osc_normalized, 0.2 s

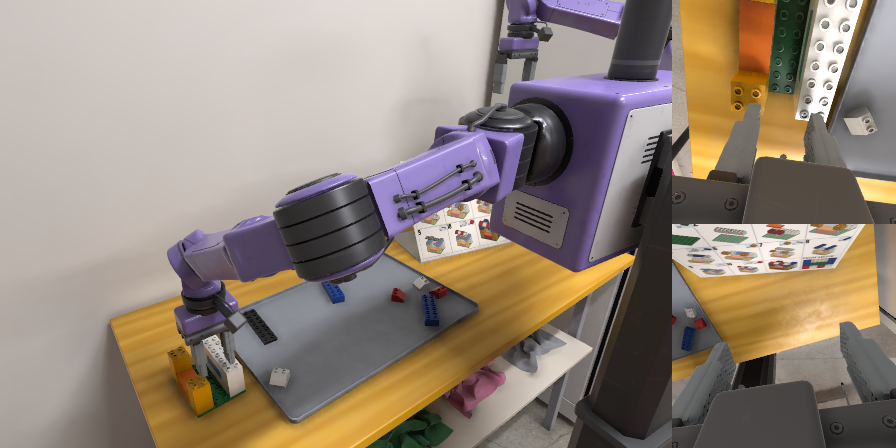R 495 -277 475, 0 0 -100, 0 -100 0, 94. L 289 620 98, 0 0 -100, 14 -99 0, 41. Base. Camera -330 700 640, 80 -42 -43, -47 -88 -2

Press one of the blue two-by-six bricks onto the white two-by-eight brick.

[0.000, 0.000, 0.000, 0.000, 0.000, 0.000, -1.00, 0.013, -0.335, -0.013, 0.001, 0.004, -0.134, 0.14, 0.000, 0.000, 0.000]
